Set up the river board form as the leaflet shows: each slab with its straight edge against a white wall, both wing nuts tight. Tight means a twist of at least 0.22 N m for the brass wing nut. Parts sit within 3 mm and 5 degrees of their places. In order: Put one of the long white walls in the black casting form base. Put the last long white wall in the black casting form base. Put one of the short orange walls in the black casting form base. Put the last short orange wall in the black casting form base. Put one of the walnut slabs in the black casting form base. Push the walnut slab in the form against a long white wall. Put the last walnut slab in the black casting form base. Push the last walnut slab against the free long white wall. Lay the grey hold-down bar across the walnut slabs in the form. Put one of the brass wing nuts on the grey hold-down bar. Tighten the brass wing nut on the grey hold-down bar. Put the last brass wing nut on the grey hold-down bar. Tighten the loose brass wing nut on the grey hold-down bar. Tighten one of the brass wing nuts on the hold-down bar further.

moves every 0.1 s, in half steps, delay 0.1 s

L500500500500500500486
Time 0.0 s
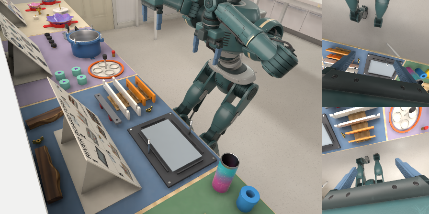C540 R493602522500600500444500583110e479581588 L550612464500600499556499417110e596584412

R500508503489502498500e503504527 L483514507504490504500e503498500
R499522507473504494500e507514568 L459536519512476511469e503500500
R493544526467510492500e513536600 L429554531515462511500e476510506
R487564553474518493500e523554618 L410564535510450504464e441512517
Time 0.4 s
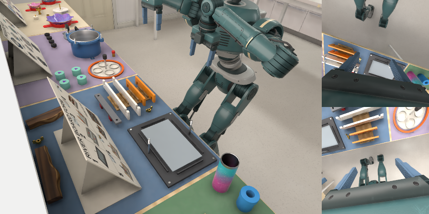C540 R493606524503599485448514584110e480584600 L542619468495600506568508427078e594585412

R483576576490524493500e535552614 L399570535504442498500e418516529
R481578590507528495500 L397570534501440496465e411516539
R481580593515530498500 L399572535500440494500
R478582593520528499500 L400574537498438493500
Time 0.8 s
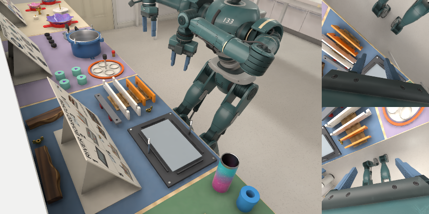C540 R489623542503599484466516593110e489594622 L521634475496600505593505463042e576588420

R479578589520526499500 L400576539497438495500
R482572583518526500500 L399578538497440495500
R487556566514520502500 L401574535498442496500
R490540547511514502500 L407568535497444497500
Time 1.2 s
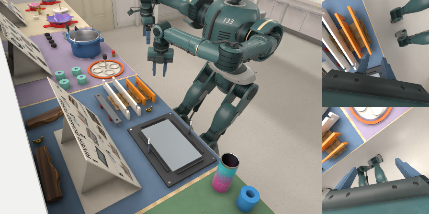C540 R485638559501600497483504599110e498599634 L500650483500600503600500506034e558594435

R493524529507508501500 L424554528496454499500
R496512513504504501500 L444538520496468499500
R497506503 L468522512499482501500
R500502500 L483510507500492500500
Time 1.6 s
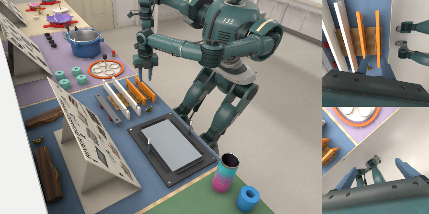C540 R484642563500600500487500599110e500599636 L487658488501600500595499531034e550599447

L493502502500496500500
hold
hold
hold
L500500500 B501498501
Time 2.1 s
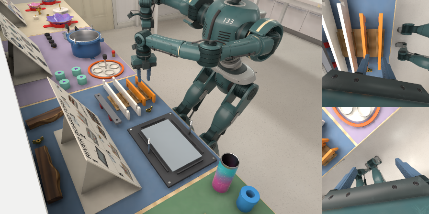C540 R484642563500600500487500599110e500599636 L486659488501600500595499532034e549599448

B503494504
B507489508
B511484511
B514478515
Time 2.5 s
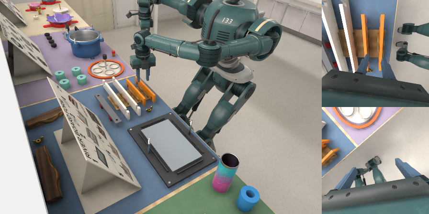C540 R481642563500600500485500599110e493599636 L484659488501600500594499534034e547599449

B517474518
B519470521
B521467522
B522465524
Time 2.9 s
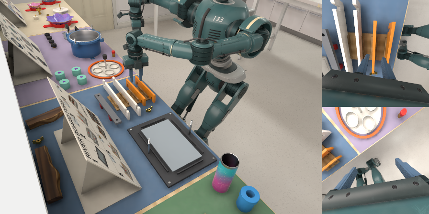C540 R467642561500600500480500598110e474599635 L474659487501600500592499539034e538599452

B523464525
B523464525
B523465525
B522466524
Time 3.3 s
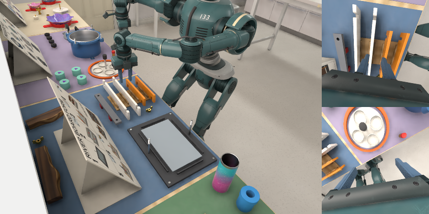C540 R449642559500600500473500596110e450599633 L461659486501600501589499546034e528599455

B521468522
B518471520
B516476517
B513480514
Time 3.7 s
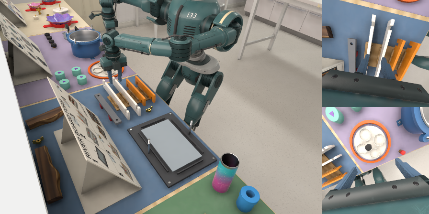C540 R433642555500600500467500594110e431599630 L451659483501600501586499551034e520599457

B510485510
B506490507
hold
hold
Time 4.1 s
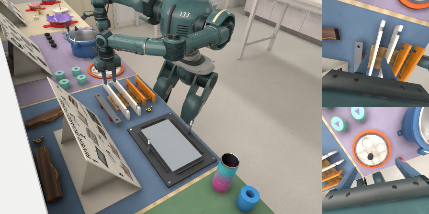C540 R426642554500600500464500593110e424599628 L446659482501600501584499554034e517599457

hold
L501520499
L503540497
L503548497
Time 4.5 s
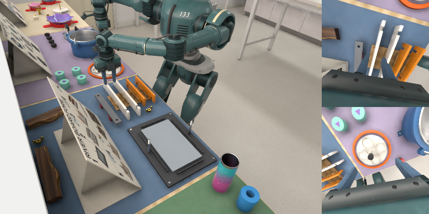C540 R427642554500600500464500593110e425599628 L446661482501600501584499554034e517601457

L501544499
L500542500
L499542499
L500538497
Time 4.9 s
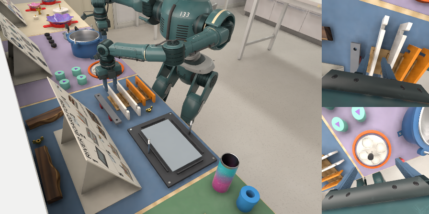C540 R427642554500600500464500593110e424599628 L446671481501600501584499554034e517606458

L501532499
L500518500
hold
hold
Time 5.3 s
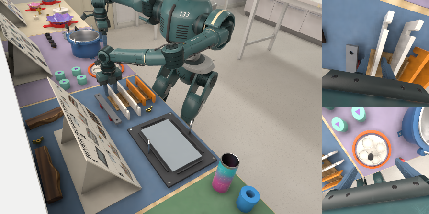C540 R427642554500600500464500593110e424599628 L446676481501600501584499554034e516608458

L500500500501500501466
hold
hold
hold
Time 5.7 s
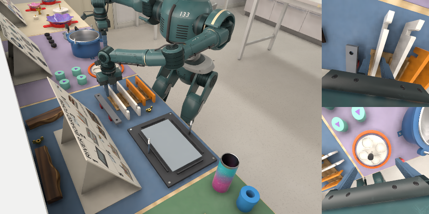C540 R427642554500600500464500593110e424599628 L446676481501600501584499554019e517608458

hold
L499498499
hold
hold
L504468496
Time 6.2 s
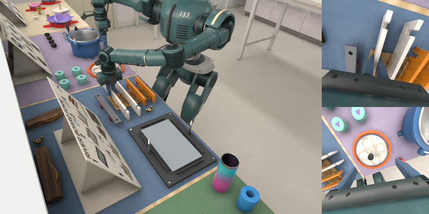C540 R427642554500600500464500593110e424599628 L447676481501600501584498554010e517608458

L513438488
L545436468
L575456446499498499500
L591466434
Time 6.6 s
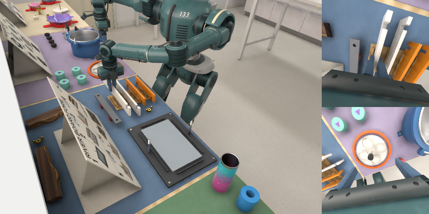C540 R426642554500600500464500593110e424599628 L453666476500600501584500554010e526602449

L596470435
L600478434
L604488432
L605494430
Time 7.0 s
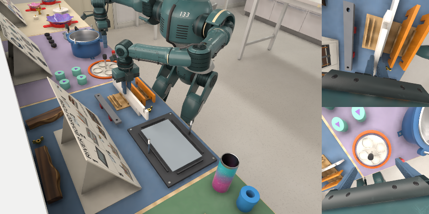C540 R427642554500600500464500593110e424599628 L473660462500600501584500554010e548599436

L605496433
L604496432
L602494431
L604496432e612496498
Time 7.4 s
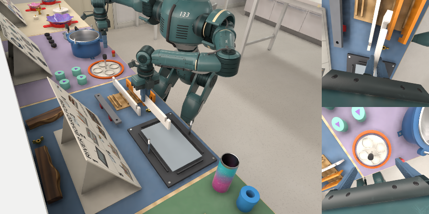C540 R427642554500600500464500593110e424599628 L495659448500600501584500554010e572598432

L604498435e607494507
L603500436e603498514
L599502438
L581516446
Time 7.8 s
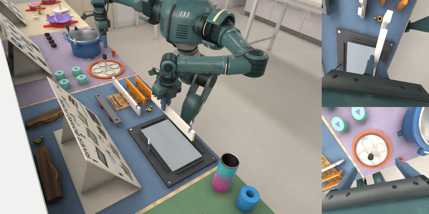C540 R427642554500600500464500593110e425599628 L517659433500600501584499554010e595598434

L554530460
L527538479
L509538492
L503528497
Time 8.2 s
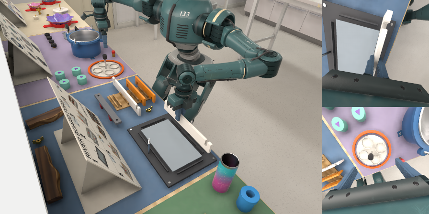C540 R427642554500600500464500593110e425599628 L527665426501600501584499554010e601601436

hold
L499502499
hold
hold
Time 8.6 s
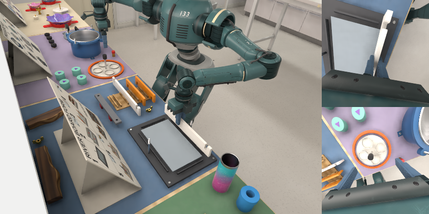C540 R427642554500600500464500593110e425599628 L527668426501600501584499554010e601601436

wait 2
L501510501500502500500
L504522501501502501500
L506524500
L501516499
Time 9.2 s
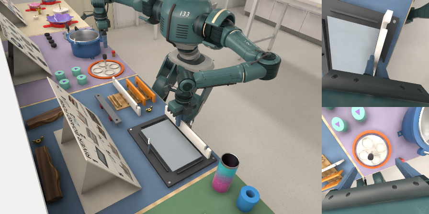C540 R427642554500600500464500593110e424599628 L528672426500600502584499554010e601602436

L500514500
L500514500
L500510500
hold
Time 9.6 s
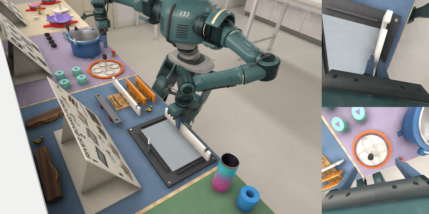C540 R427642554500600500464500593110e424599628 L528675426500600501584499554010e601603436

hold
hold
L500500500500500500514
L500500500500500500512
hold
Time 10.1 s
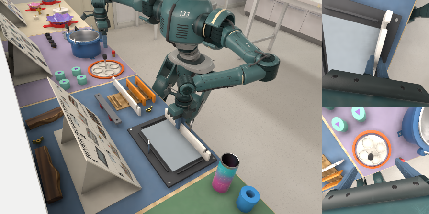C540 R427642554500600500464500593110e424599628 L528675426500600501584499554019e601603436

hold
hold
hold
L500464500
L493434505500500500506
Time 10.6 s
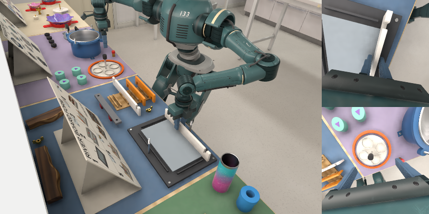C540 R427642554500600500464500593110e425599628 L528672426500600501584499554022e601603436

L469438526e480478490
L442464550e450486484
L420484565e425492479
L409494574500500500503e408498480
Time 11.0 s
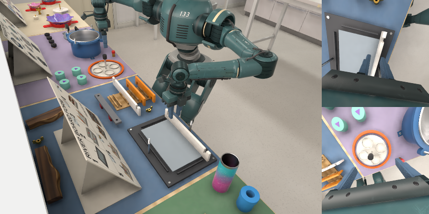C540 R427642554500600500464500593110e424599628 L517663435500600501584499554028e592600433

L405496582e396498485
L403496585500500500503e392496492
L401496586e384494501
L400496585
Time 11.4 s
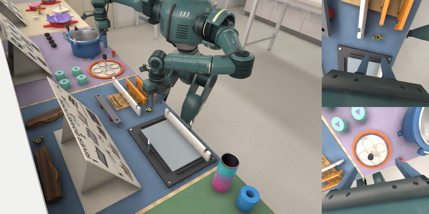C540 R427642554500600500464500593110e424600628 L496662453501600501584499554034e568599432

L403496582
L404496583
L407496586
L408496587
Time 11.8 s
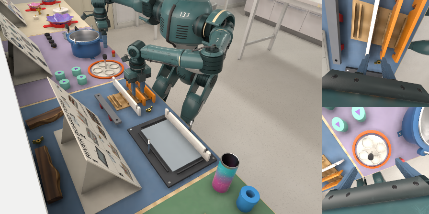C540 R427642554500600500464500593110e424600628 L476661471501600501584499554034e543599438

L414498578
L419500567499500501500
L442508547
L469518526
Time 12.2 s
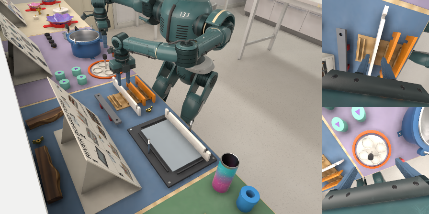C540 R426642554500600500464500593110e424600628 L460662486501600500584499554034e525600449

L488516511
L496508504
L499502501
hold
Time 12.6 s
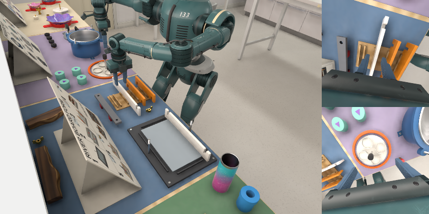C540 R427642554500600500464500593110e424600628 L458664487500600500584499554034e523601451

hold
L500518506
L501536511501500499500
L502546510
L502544504
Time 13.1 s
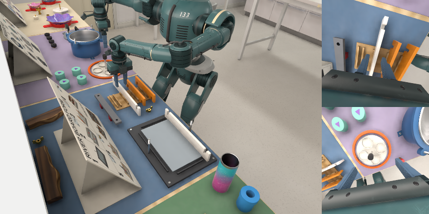C540 R427642554500600500464500593110e424600628 L458669489501600501584499554034e523605451

L501538501
L501532501
L500518500
hold
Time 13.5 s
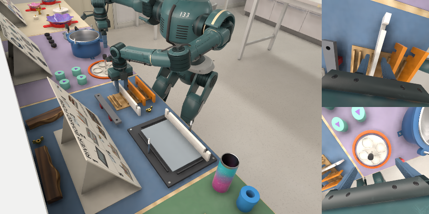C540 R427642554500600500464500593110e424600628 L459676489501600501584499554034e522608452

hold
L500500500500500500466
hold
hold
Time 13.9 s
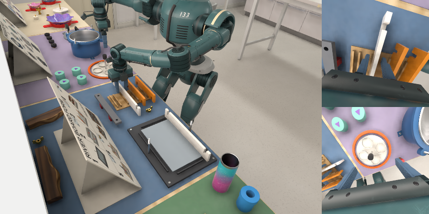C540 R427642554500600500464500593110e424600628 L459677489501600501584499554028e522608452

hold
hold
hold
hold
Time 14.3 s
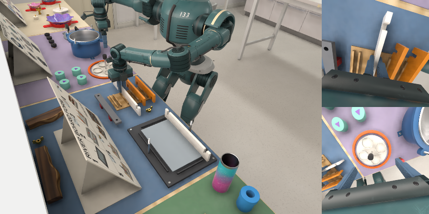C540 R427642554500600500464500593110e424600628 L458677489501600501584499554010e522608452

hold
L503470497
L506444487
L519450455
L533472422
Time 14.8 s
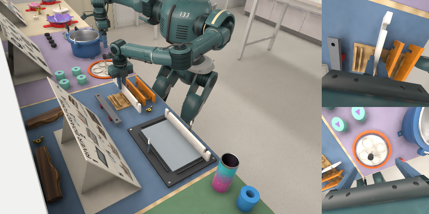C540 R427642554500600500464500593110e424600628 L460669485501600501584499554010e526604449

L544482403
L548482398
L548482398
L548484395e568484467
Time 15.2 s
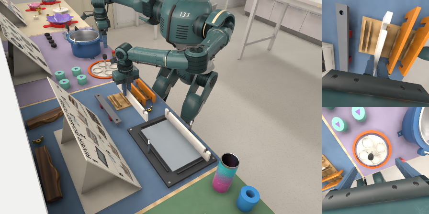C540 R427642554500600500464500593110e424600628 L470665464501600501584499554010e541602439

L550488397e567484474
L551490395
L550490397
L547488397
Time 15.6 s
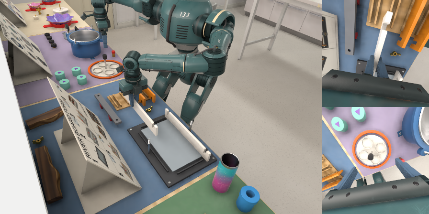C540 R427642554500600500464500593110e424600628 L480663441501600501584499554010e555600434

L545490398
L548490398
L548490398
L546492401
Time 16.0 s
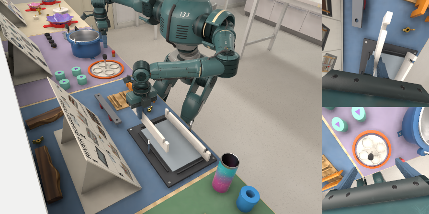C540 R427642554500600500464500593110e424600628 L491661419501600502584498554010e564599432

L534508420
L524526443
L511536472
L502536491
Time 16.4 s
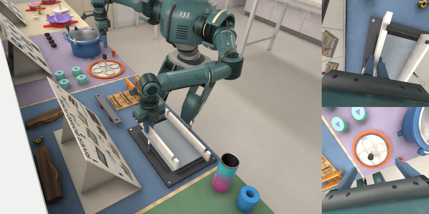C540 R427642554500600500464500593110e424600628 L496665407501600501584498554010e566602432

L497524500
L499510501
L500502500
hold
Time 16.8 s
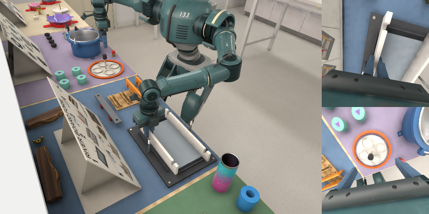C540 R427642554500600500464500593110e424600628 L496668407501600501584499554010e565603432

hold
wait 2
L500510500
L500522497499500501500
L500524497
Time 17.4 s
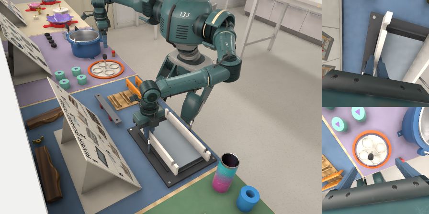C540 R427642554500600500464500593110e424600628 L496671406501600501584499554010e565604432

L501518499
L500514500
L500514500
L500508500
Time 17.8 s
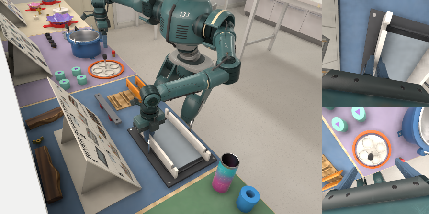C540 R427642554500600500464500593110e424600628 L496674406500600501584499554010e565606432

hold
hold
L500500500500500500515
L500500500500500500512
hold
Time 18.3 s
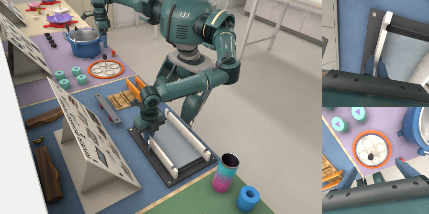C540 R427642554500600500464500593110e424600628 L496675406500600501584500554018e565606432

hold
hold
hold
L499468501
L499438507500500500505
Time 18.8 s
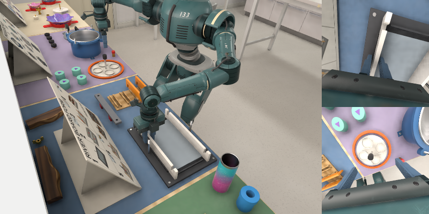C540 R427642554500600500464500593110e424600628 L496673406500600501584499554022e565605432

L493438534e513466498
L491462567
L490480598
L488490615500500500504
